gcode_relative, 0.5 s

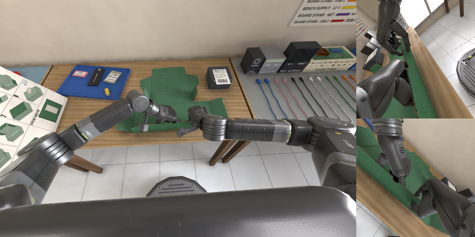R 389 -87 834, 13 2 -99, 97 21 14, 0, tips 15 35 123, 16 57 123, 6 44 65, -10 41 58, -21 39 52. L 399 20 793, 2 0 -100, -6 100 0, 41, tips 14 -10 119, 15 -87 120, 6 -43 74, -10 -40 66, -21 -39 59. Base. Head -3 58. Camera 65 -4 1405, 52 -3 -85, -6 -100 0

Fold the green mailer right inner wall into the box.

T1 G91 G1 X-0.8 Y-17.9 Z15.5 A0.4 B-0.5 C2.1 S1.8
T1 M100 (thumb) -1.6 -3.4 0.9
T1 M100 (index) 0.2 0.3 0.1
T1 M100 (middle) 0.1 0.2 1.1
T1 M100 (ring) 0.1 -0.1 1.1
T1 M100 (little) -0.4 -1.1 1.1
T2 G91 G1 X0.2 Y0.4 Z-0.1 A0.0 B0.0 C0.0 S43.8
T2 M100 (thumb) 0.3 1.0 -0.1
